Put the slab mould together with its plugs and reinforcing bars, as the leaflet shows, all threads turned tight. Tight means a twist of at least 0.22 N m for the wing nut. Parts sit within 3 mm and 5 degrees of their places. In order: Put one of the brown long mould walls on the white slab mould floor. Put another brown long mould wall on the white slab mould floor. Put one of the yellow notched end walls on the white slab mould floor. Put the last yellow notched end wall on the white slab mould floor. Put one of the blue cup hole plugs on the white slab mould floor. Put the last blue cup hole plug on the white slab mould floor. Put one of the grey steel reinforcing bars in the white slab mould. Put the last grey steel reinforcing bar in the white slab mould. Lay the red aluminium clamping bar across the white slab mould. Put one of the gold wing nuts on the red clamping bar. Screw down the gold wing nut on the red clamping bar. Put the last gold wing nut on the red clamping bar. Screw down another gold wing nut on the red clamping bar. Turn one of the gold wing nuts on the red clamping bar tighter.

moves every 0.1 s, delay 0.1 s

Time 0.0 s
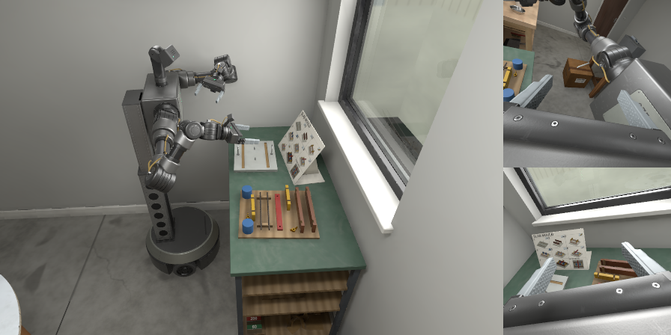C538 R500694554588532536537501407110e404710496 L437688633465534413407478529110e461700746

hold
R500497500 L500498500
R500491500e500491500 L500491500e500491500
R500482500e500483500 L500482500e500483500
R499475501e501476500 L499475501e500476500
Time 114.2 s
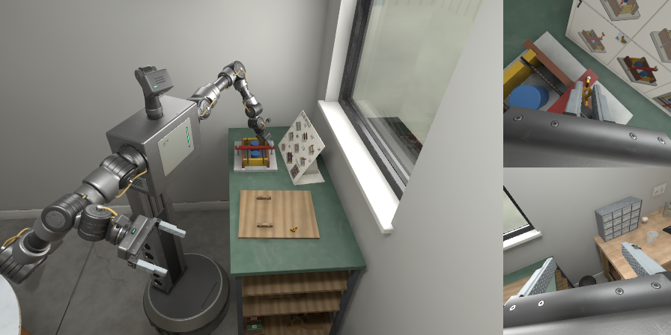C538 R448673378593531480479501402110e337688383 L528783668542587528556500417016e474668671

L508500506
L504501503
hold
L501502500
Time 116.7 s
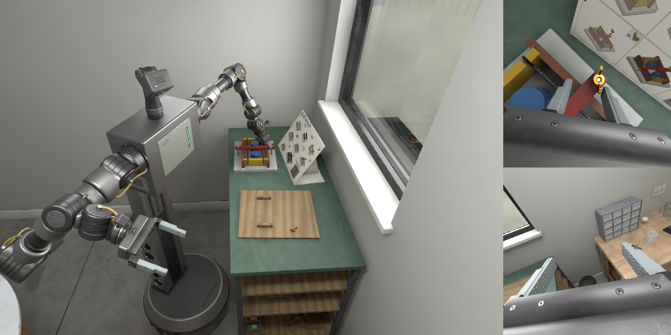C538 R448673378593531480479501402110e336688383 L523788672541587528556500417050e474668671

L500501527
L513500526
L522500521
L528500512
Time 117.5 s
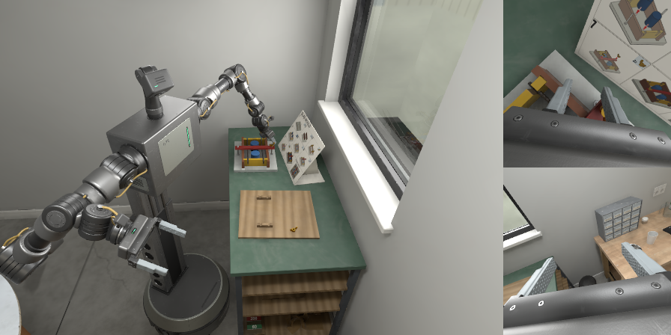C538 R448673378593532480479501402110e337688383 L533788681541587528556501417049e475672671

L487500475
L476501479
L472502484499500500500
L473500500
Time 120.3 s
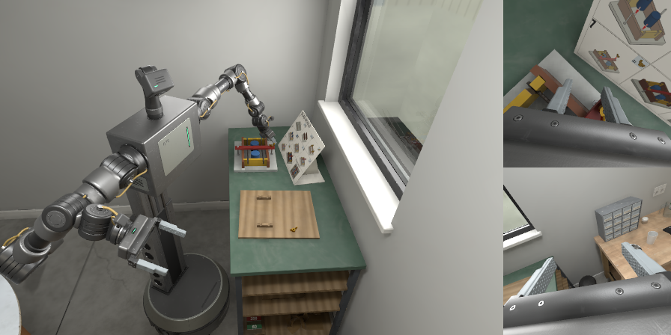C538 R448673378593531480479501402110e337688383 L533788680541587528556500417049e475672671

L485500476
L474501481
L470502487
L473500502
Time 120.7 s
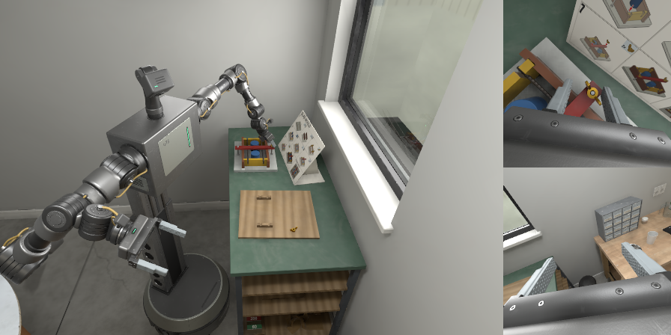C538 R448673378593532480479501402110e337688383 L529788672541587528556500417049e475671671

L478500516
L491500524
L504500528
L517500525
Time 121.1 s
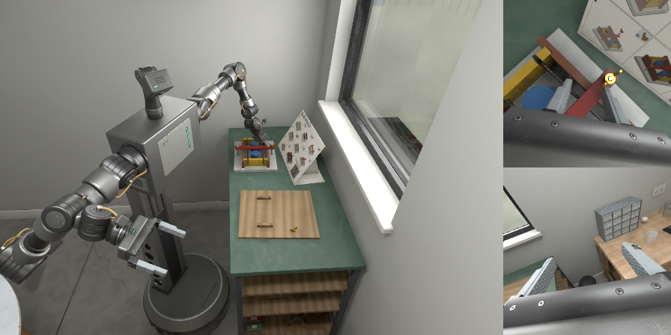C538 R448673378593531480478501402110e336688383 L521788676541587527556500417050e474667671

L524500519
L528500508
L527500496
L520500483
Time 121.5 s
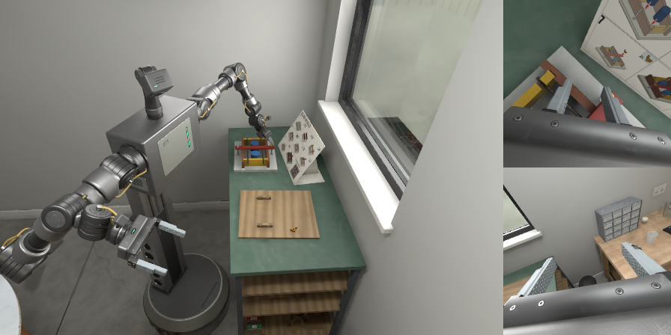C538 R448673378593531480479501402110e337688383 L529788683541587528556500417049e474669671

L510499476
L496499475
L484500479
L484501487
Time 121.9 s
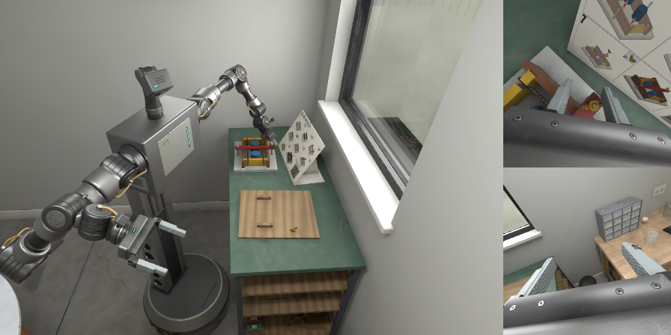C538 R448673378593531480479501402110e337688383 L533788676541587528556500417049e475672671

hold
hold
hold
L500500500
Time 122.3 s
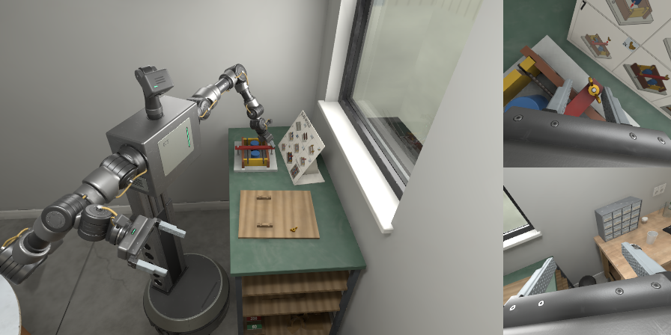C538 R448673378593532480478501402110e336688383 L529788672541587528556500417050e475671671

L500494499
L500483497e495486501
L502476485499502501490e495486501
L505479465498504503500
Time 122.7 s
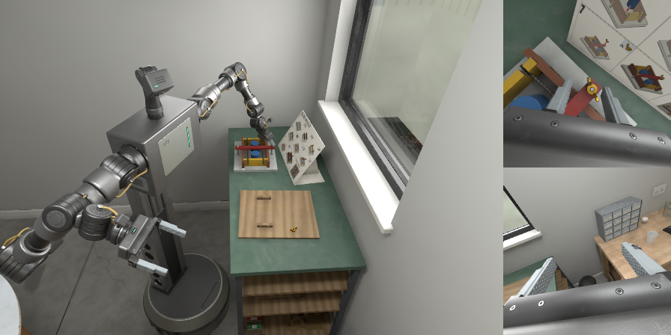C538 R448672378593531480479501402110e337688383 L529783670541587527555500417049e474667671

L508488447498506504500
L510495436497508505500
L511499432497508506500
L510501432497508506500
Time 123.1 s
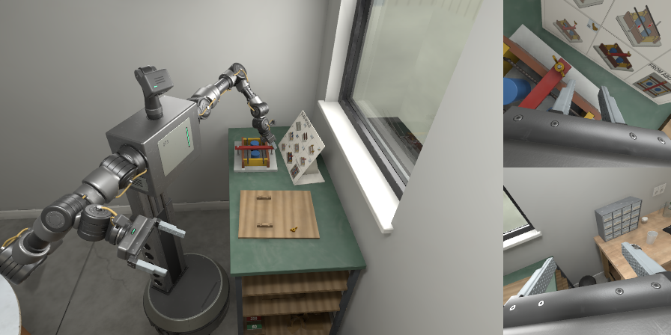C538 R448673378593531480478501402110e336688383 L532779650538590521548500412039e475671671

L509501433497508506500
L509501433497508506500
L509501433498508506500e533552470
L509501433498508506500e539541462
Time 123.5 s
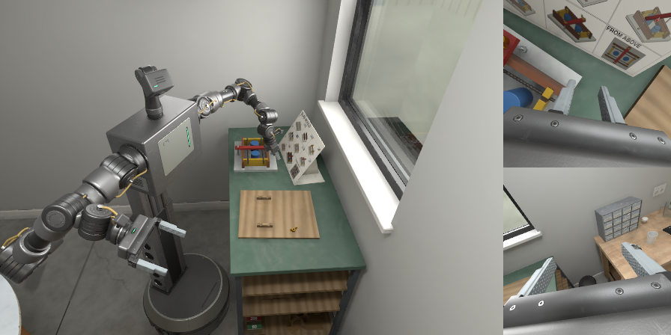C538 R448672378593531480479501402110e337688383 L536780620532594512537499407039e486696663

L509501431498508506500e544528456
L509501432498508506500e547512452
L509500432499508506500e548500449
L509499434499508506500e545491448
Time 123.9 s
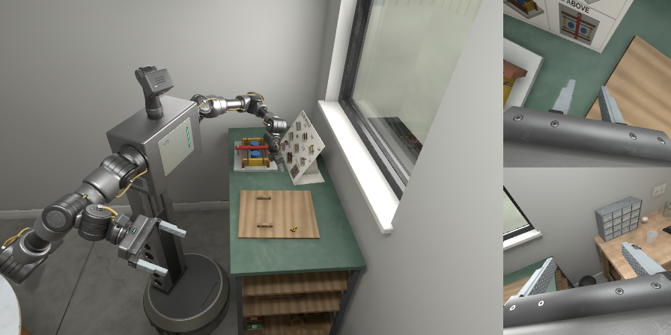C538 R448673378593532480478501402110e337688383 L540780593525596507526500404039e504702644

L509499433499508506500e542487444
L509500433499508506500e539481442
L508500432499508506500e535477439
L508500434499508506500e530473436
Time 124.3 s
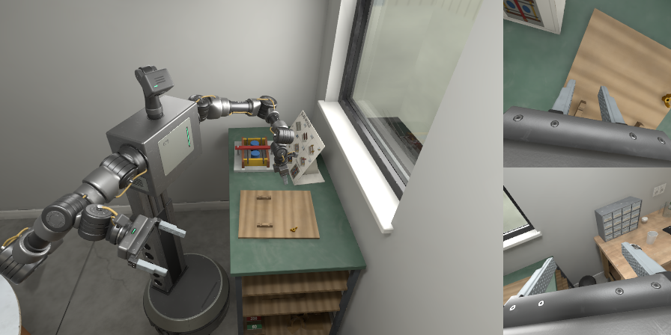C538 R448673378593532480478501402110e336688383 L543780570519598504517500401039e517698627

L508500434499508507500e525471432
L509499434499508506500e518479433
L509499435499508506500e511491433
L508500434499509506500
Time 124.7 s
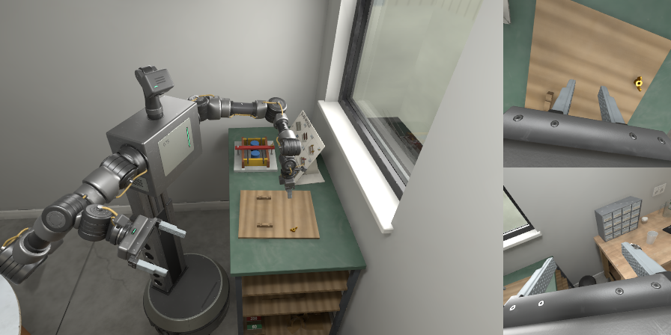C538 R448673378593532480478501402110e336688383 L546780540510600501505500400039e527687594

L508502434499508506500
L508506435500508506500
L507516445500507505500
L505530462500505503500
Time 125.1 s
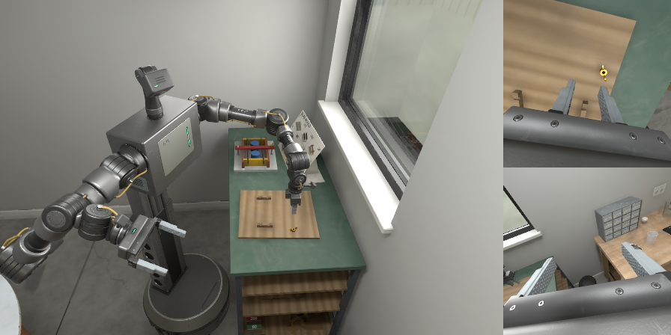C538 R448673378593532480478501402110e336688383 L549783515501600500493500400039e525690565

L503538482
L501536495
L501524502
L500512502
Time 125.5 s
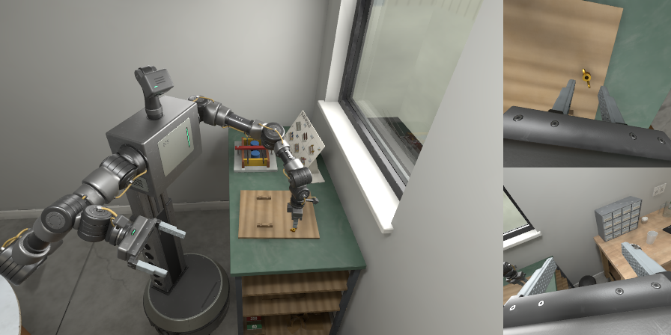C538 R448673377593532480479501402110e336688383 L550795510500600500491500400039e521697556

hold
L500500500
hold
L500501501500499500500
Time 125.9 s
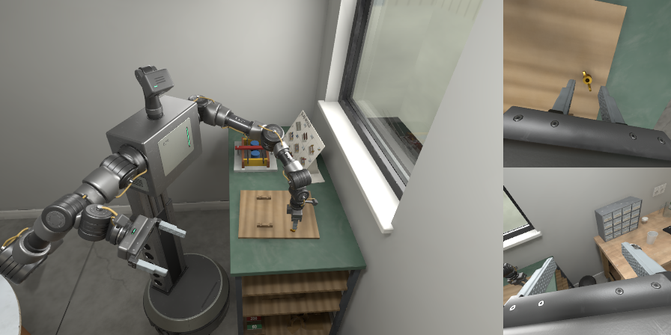C538 R448673378593532480479501402110e336688383 L550796510500600500491500400039e521699556

L502510501500492501500
L503519501500486501500
L504525500500488500500
L504524499
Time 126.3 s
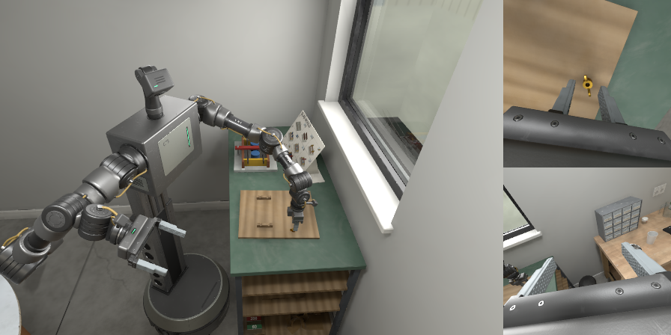C538 R448673378593532480479501402110e336688383 L551802510499600500505500400039e518704552

L503516499
hold
hold
L500500501500500500460
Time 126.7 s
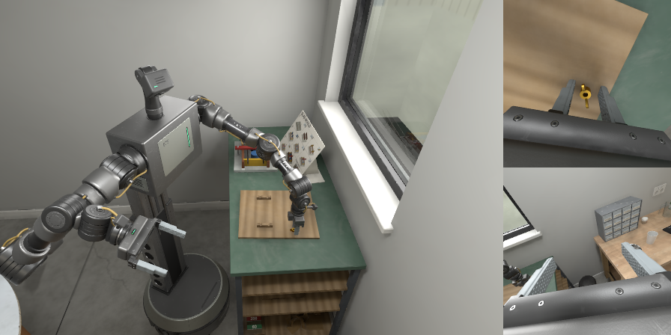C538 R448673378593532480479501402110e336688383 L552807510500600500505500400039e516707549

L500500501
hold
hold
hold
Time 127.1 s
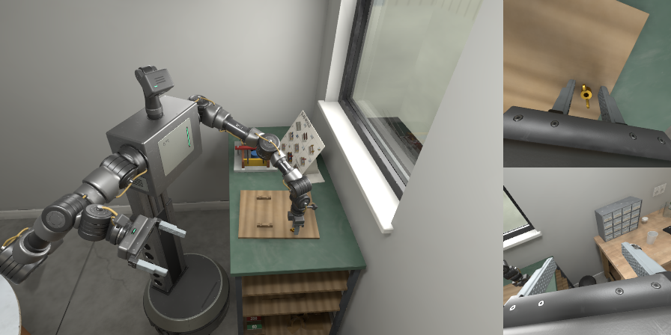C538 R448673378593532480479501402110e336688383 L552807510500600500506500400039e516707549

hold
hold
hold
hold
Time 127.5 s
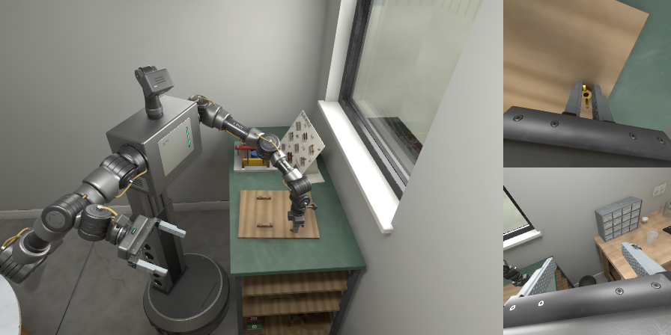C538 R448673378593532480479501402110e336688383 L552807510500600500506500400016e516707549

hold
L500488500
L500475500
L501458501
L498451505500499501500
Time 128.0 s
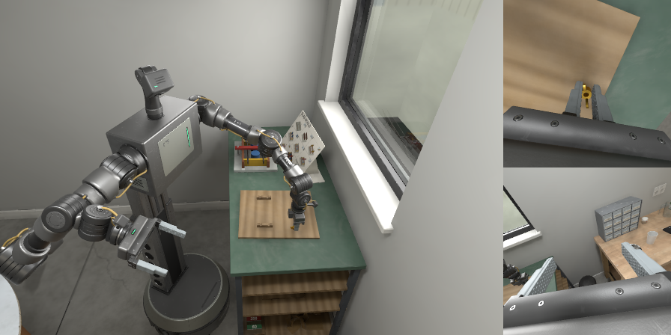C538 R448673378593532480479501402110e336688383 L552798510500600500506500400016e519701554

L491451519500493500500
L483460536500486500500e519471560
L476475551500480501500e515478569
L473489559500477501500e509483567
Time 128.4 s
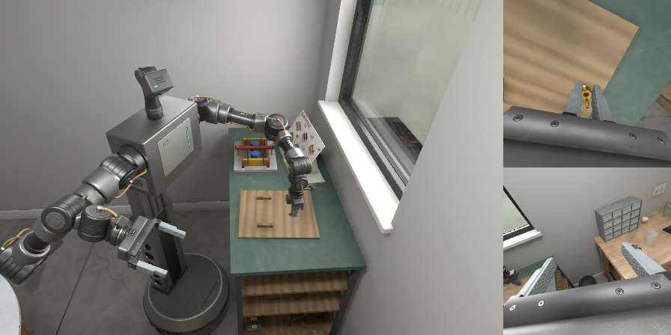C538 R448673377593531480479501402110e336688384 L547782521501600500521500402016e527690574

L471498562500476501500e503492567
L470500561500476501500e498496565
L470501560500476501500e493501564
L470501559500476501500e489501561
